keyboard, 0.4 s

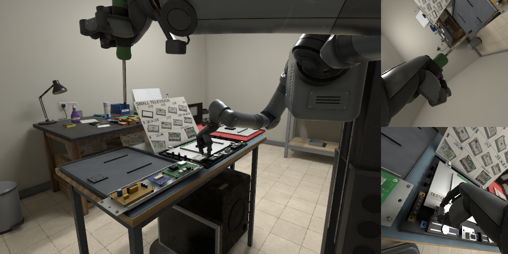R 68 327 923, 12 99 -9, -59 15 79, 10, tips 16 26 123, 25 61 125, 6 45 63, -14 43 56. L -189 -83 390, -98 12 -12, 11 -13 -99, 0, tips 23 -35 94, 25 -44 66, 6 -38 65, -13 -38 60. Base. Camera 370, 0 22 98, 100 1 0

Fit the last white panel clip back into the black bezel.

R> f3 q1 x10
